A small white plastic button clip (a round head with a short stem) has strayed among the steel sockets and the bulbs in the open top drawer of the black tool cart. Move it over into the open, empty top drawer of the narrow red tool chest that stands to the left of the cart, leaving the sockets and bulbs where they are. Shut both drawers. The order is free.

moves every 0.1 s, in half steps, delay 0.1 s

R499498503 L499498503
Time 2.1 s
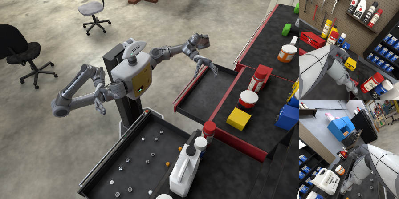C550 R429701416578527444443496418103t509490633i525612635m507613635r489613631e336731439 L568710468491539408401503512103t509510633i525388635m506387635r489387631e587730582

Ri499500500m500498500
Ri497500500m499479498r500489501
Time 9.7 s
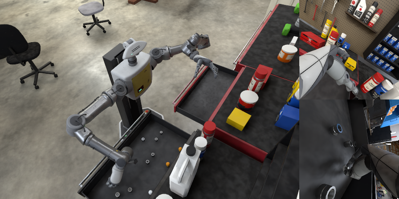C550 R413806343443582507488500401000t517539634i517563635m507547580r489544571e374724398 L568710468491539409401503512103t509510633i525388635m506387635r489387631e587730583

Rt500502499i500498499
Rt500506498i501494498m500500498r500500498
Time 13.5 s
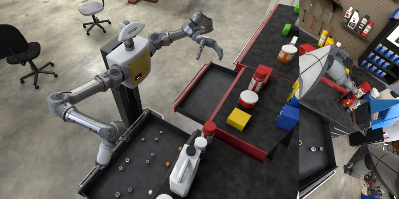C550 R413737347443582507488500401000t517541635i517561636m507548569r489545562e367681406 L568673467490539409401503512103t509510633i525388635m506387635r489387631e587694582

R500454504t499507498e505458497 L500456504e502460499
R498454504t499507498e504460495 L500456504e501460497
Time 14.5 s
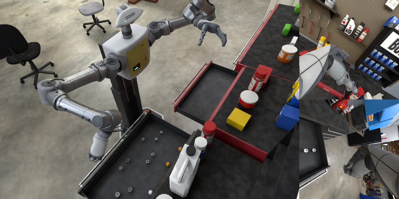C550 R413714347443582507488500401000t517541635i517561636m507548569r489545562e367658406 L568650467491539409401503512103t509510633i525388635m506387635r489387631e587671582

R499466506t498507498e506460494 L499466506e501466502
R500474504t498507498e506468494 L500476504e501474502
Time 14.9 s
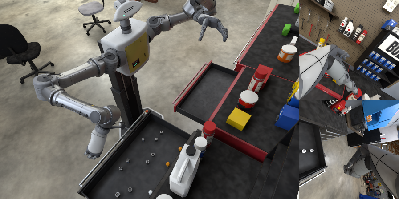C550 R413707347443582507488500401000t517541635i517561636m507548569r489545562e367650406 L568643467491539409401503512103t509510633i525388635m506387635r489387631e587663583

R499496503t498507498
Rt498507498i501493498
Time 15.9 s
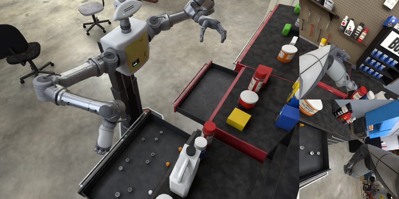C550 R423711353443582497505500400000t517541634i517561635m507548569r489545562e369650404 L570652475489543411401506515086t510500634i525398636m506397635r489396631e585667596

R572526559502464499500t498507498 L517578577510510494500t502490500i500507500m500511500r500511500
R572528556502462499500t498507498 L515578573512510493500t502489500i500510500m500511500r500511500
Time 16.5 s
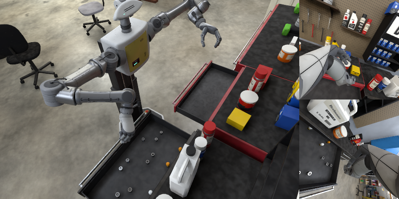C550 R447720371448582474546500411000t517541635i517561635m507548569r489545562e378653397 L576678500483554418404511527049t513481634i525414635m506418635r489417631e565668634

R570526556500464500500t498507498 L508578575512510493500t501491500i500511500m500511500r500511500
R570528553502462499500t498507498 L503578573510510494500t501491500i500511500m500505500r500507500
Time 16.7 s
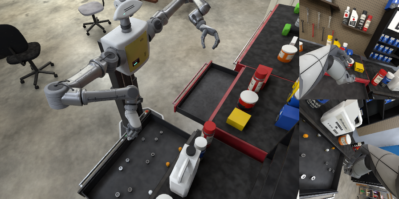C550 R456722376453582467557500418000t517541635i517561635m507548569r489545562e383655394 L577687508482558421406513531037t514476634i525421635m506425635r489424631e555657641

R569528551502462499500t498507498 L497578572510510494500t501491500i500511500m500505500r500505500
R569528554502462499500t498507498 L491578574512510493500t500497500i500505500m500504500r500504500
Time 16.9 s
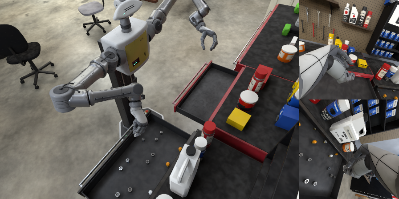C550 R464725382458582460568500427000t517541635i517561635m507548569r489545562e389657391 L578696516481562424407514535025t515471634i525427635m506431635r489430631e545642642

R570528556500462500500t497507498 L486580577512510493500t500498500i500504500
R571526557500462500500t497507498 L484580578512510493500m500501500
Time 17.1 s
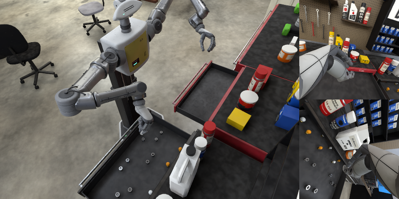C550 R471729387464582455578500437000t517541635i517561635m507548569r489545562e396660388 L578704523480565427409515539017t516466634i525433635m506433636r489432631e541637643

R571524557502462499500t497507498 L479582576512510493500t501489497i499507498m500503498
R569526554501464497500t497507498 L476584576512508493500t500499500i500501500m500501500
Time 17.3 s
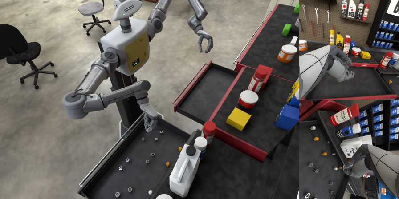C550 R480732393470581450586501449000t517541635i517561635m507548569r489545562e403663386 L577713531479568430411516543016t516467634i525434635m506434635r489434631e538638645

R566528551501464497500t497507497 L474584572512508493500t500497500i500502500m500501500
R566528551502462499500t497507497 L474584572513510494500t500491497i500505498m500503499
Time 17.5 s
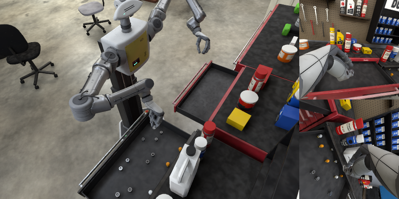C550 R488735399477582447592500461000t517541635i517561635m507548569r489545562e410667384 L575722540479572433413518546007t517461633i524438634m506436634r489434631e535641648

R568526552502462499500t497507498 L476584571513510494500t500502501i500498500m500499500
R568526552502462499500t497507498 L478584570512510493500
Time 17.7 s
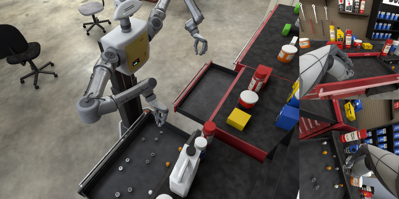C550 R496738404485582444597501474000t517541634i517561635m507548569r489545562e416670383 L572731548479575437415518550007t517460633i525438635m506436635r489434631e534642650

R569528551499462498500t497507498 L477586566512510493500e510526508
R569528551501462497500t497507498 L482592558512510493500
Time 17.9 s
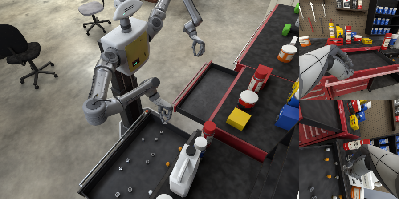C550 R504741410492582443599501488000t517541635i517561635m507548569r489545562e423673383 L570740556479578441418518554009t517462634i524436635m506435635r489434631e534644651

R565526549502462499500t497507498 L486596546509508495500
R563524546502462499500t497507498 L492602529506504499500
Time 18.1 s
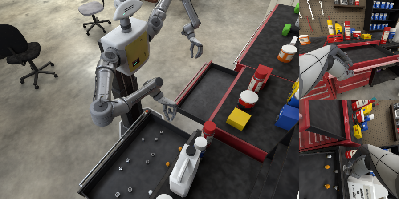C550 R512744415501582442600501502000t517541635i517561635m507548569r489545562e429676383 L569750562479581445420519558013t516464634i525435635m506435635r489434631e536648651

R560524543502462499500t497507498 L498606515
R549520538502462499500t497507497 L502608503
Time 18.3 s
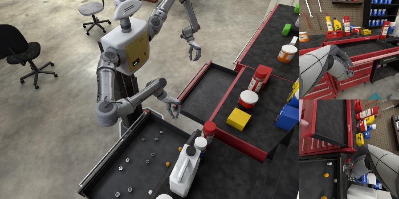C550 R520747421509582443599501516000t517541635i517561635m507548569r489545562e434679383 L568761566479582447422518559013t516464634i525435635m506435635r489434631e543653649

R544516537501464497500t497507497 L503600498
R549516545501474497500t497507498 L501578494
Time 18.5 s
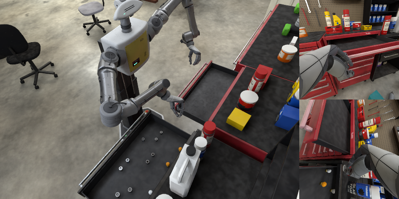C550 R526749425516582445595501530000t517541635i517561635m507548569r489545562e438680384 L569773567478582447422517560013t516464634i525435635m506435635r489434631e553661644

R561516557502486499500t497507498 L500552496
R568516568t497507498 L499526498
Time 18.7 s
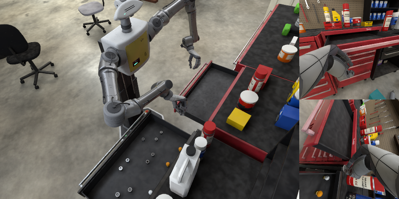C550 R532751430522582447592501540000t517541634i517561635m507548569r489545562e443682385 L569782566478582447422517560013t516464634i525435635m506435635r489434631e560669640

R571516576t497507498
R565512579t497507498
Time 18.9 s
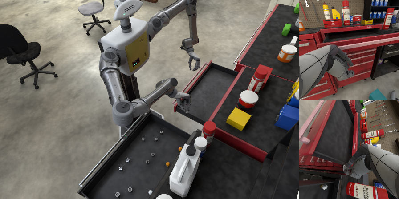C550 R540753437523582448591501542000t517540634i517561635m507548569r489545562e453686388 L569786566478582447422517560013t516464634i525435635m506435635r489434631e562672639

R561512580t497507498
R560518578t497508498
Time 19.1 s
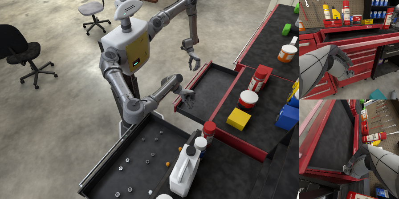C550 R547755446523582448591501542000t517540634i517561635m507548569r489545562e464689393 L569786566478582447422517560013t516464634i525435635m506435635r489434631e562672639

R553530571t497508498e583520559
R540546553t497507497e564518550
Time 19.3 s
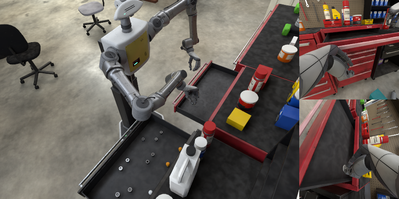C550 R554757455523582448591501542000t517541635i517561635m507548569r489545562e474692399 L569786566478582448422517559013t516464634i525435635m506435635r489434631e561672639

R527558535t497507497e540530539
R512564519t497507497e519544526
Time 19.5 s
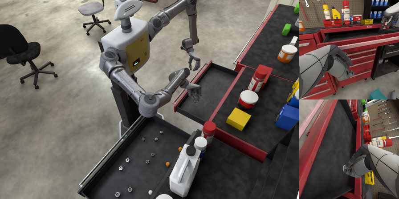C550 R560762461523582448591501541000t517541635i517561635m507548569r489545562e482694405 L569786566478582448421517559013t516464634i525435635m506435635r489434631e561672639

R502560508t497507498
R497546502t497507498
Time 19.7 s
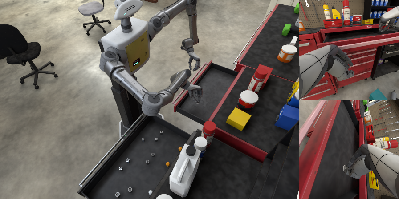C550 R562769464523582448591501542000t517541634i517561635m507548569r489545562e484698408 L569786566478582448421517559013t516464634i525435635m506435635r489434631e561672639

R497532502t497507498
R496528500t497507498
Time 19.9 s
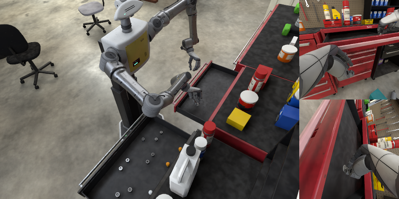C550 R562774464523582448591501542000t517541634i517561635m507548569r489545562e485702409 L569786566478582448421517559013t516464634i525435635m506435635r489434631e561672639

R497520499t497507498
R497510499t497507498
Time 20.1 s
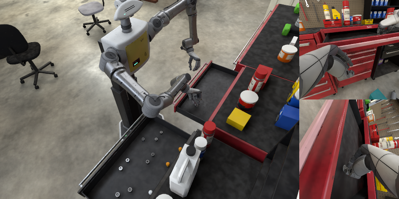C550 R562778464523582448591501542000t517541634i517561635m507548569r489545562e484704410 L569786566478582448421517559013t516464634i525435635m506435635r489434631e561672639

Rt497507498
Rt497507498
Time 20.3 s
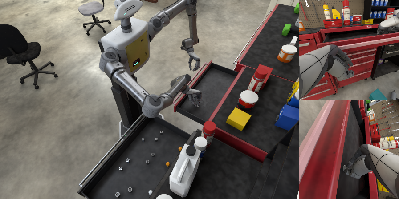C550 R562779464523582448591501542000t517540634i517561635m507548569r489545562e484705410 L569786566478582447421517559013t516464634i525435635m506435635r489434631e561672639

Rt497507498
Rt497507498
Rt497507498
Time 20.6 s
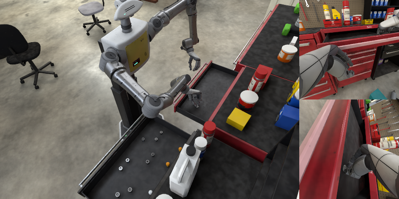C550 R562779464524582448591500542000t517541634i517561635m507548569r489545562e484705410 L569786566478582447421517559013t516464634i525435635m506435635r489434631e561672639

R496500498t497507498 L496496500
R495500496t497507498
Rt497507498
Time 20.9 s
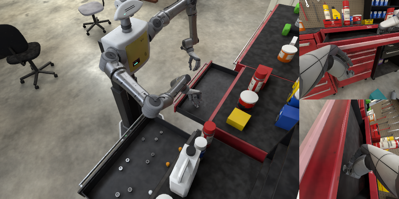C550 R562779464524582448591500542000t517541634i517561635m507548569r489545562e484705410 L569786566478582447421517559013t516464634i525435635m506435635r489434631e561672639

Rt497508497
Rt497508497
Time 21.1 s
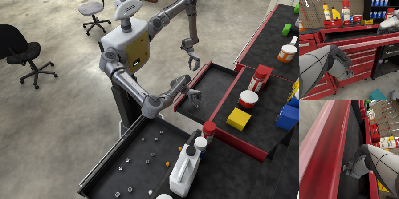C550 R562779464524582448591500542000t517540635i517561635m507548569r489545562e484705409 L569785566478582448421517559013t516464634i525435635m506435635r489434631e561672639

R497498499t497507498i501494498
Rt499503499i501497499
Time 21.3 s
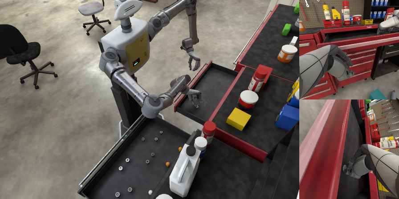C550 R562779464524582448591500542000t517541634i517561635m507548569r489545562e484705409 L569785566478582447421517559013t516464634i525435635m506435635r489434631e561672639

Rt500499500i500501500
hold
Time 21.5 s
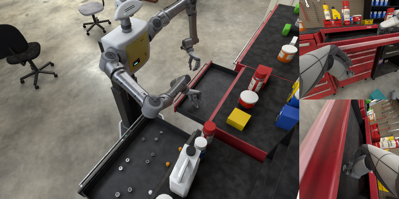C550 R562779464524582448591500542000t517540634i517561635m507548569r489545562e484705409 L569785566478582447421517559013t516464634i525435635m506435635r489434631e561672639

Rt500499500
Rt500499500i500501500
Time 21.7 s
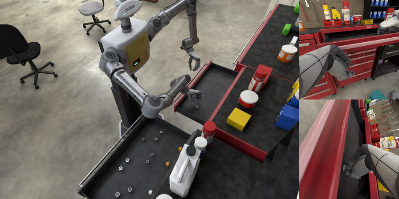C550 R562779464524582448591500542000t517539634i517562635m507548569r489545562e484705409 L569785566478582447421517559013t516464634i525435635m506435635r489434631e561672639

Rt500498500i500502500
Rt499497500i499504500
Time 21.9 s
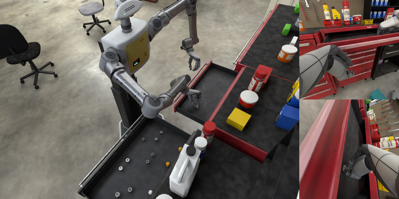C550 R562779464524582448591500542001t517539634i517562635m507548569r489545562e484705409 L569785566478582447421517559013t516464634i525435635m506435635r489434631e561672639

Rt499496500m500500502r500499502
Ri499502500m500501504r500499505
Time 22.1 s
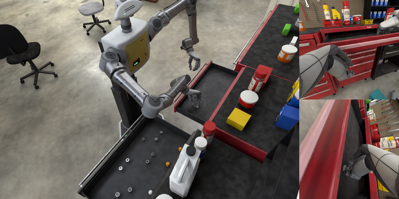C550 R562779464524582448591500542002t516537634i517564635m507548569r489545562e484705409 L569785566478582447421517559013t516464634i525435635m506435635r489434631e561672639

Rt500499500m500499507r500499506
R494484501m500500505r500499506
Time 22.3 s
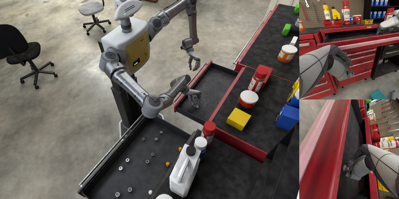C550 R562779464524582448591500542006t516535635i517566635m507548571r490544564e484705409 L569785566478582447421517559013t516464634i525435635m506435635r489434631e561672639

R490464506r500499504
R481446500m500500502
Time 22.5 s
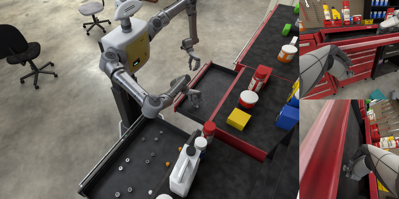C550 R561778464524582448591500542006t516535634i517566635m507548576r490544568e484704409 L569785566478582448421517559013t516464634i525435635m506435635r489434631e561672639

R468436487m499500502r500500501
R454430474r500500501e467456462
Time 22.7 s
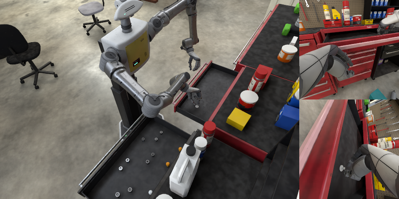C550 R560773464524582448591500542006t516535634i517566635m507548576r490543570e484701408 L569785566478582447421517559013t516464634i525435635m506435635r489434631e561672639

R440426464m500500502 L496496498
R430440463507502500500
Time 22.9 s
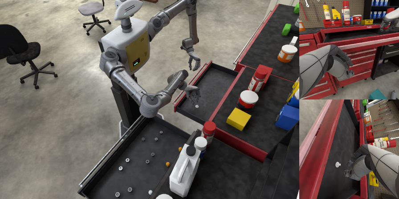C550 R556765462524582448591500542006t516535634i517566635m506548578r490543571e480696404 L569785566478582447421517559013t516464634i525435635m506435635r489434631e561671639

R428466467518506498500
R420488469528508499500m500499501
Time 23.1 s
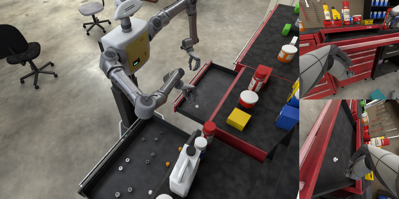C550 R548759458524583450591499542006t516535634i517566635m507548579r490543571e474691398 L569785566478582447422517559013t516464634i525435635m506435635r489434631e561671639

R407502468533508501500
R401508465537510499500
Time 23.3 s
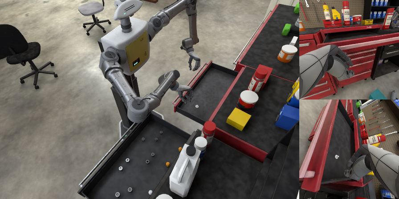C550 R540757455523588458592494539006t516535634i517566635m507548579r490543571e464690393 L569785566478582447421517559013t516464634i525435635m506435635r489434631e561671639

R395514464537510499500
R391514464537510499500
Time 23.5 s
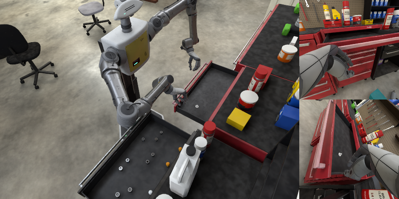C550 R530758452523592469593489535005t516535634i517566635m507547580r490543571e450691387 L569785566478582447421517559013t516464634i525435635m506435635r489434631e561671639

R391514464537510499500
R392516466539508499500e333480495
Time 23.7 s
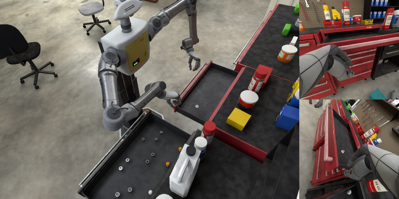C550 R519760449523595481594484529005t516535634i517566635m507547580r490543571e433690383 L569785566478582447421517559013t516464634i525435635m506435635r489434631e561671639

R392516466539508499500e334478513
R394516465538510497500e341470525
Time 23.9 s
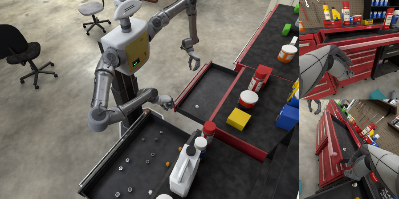C550 R507762446523597493595479524005t516535634i517566635m507547580r490543571e415688383 L569785566478582447421517559013t516464634i525435635m506435635r489434631e561672639

R393518463538510497500e362454531
R393520463537508499500
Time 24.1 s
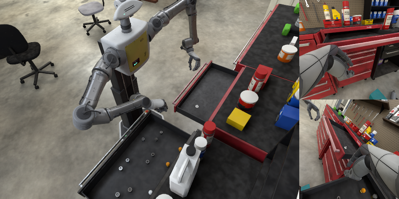C550 R496763443523597506595476517005t516535634i517566635m507547580r490543571e398685385 L569785566478582447421517559013t516464634i525435635m506435635r489434631e561671639

R392520466538508497500
R397518467538510497500
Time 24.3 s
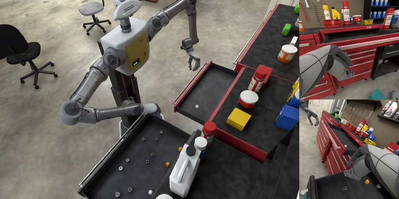C550 R485765439524595518596473511005t516535634i517566635m507547580r490543571e385679389 L569785566479582447421517559013t516464634i525435635m506435635r489434631e561672639

R404516470539510499500
R411518477539510499500
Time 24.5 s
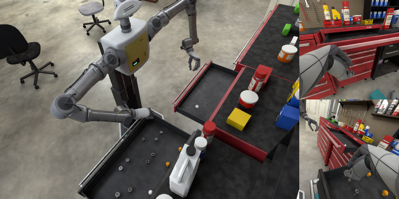C550 R474767436527591530596471504005t516535634i517566635m507547580r490543571e379671393 L569785566478582447421517559013t516464634i525435635m506435635r489434631e561672639

R413518485538508500500
R406518492526506500500
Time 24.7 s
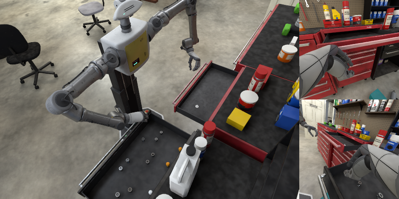C550 R465768434529586542595470496005t516535634i517566635m507547580r490543571e377667395 L569785566478582447421517559013t516464634i525435635m506435635r489434631e561672639

R396518499513502502500
R390516509
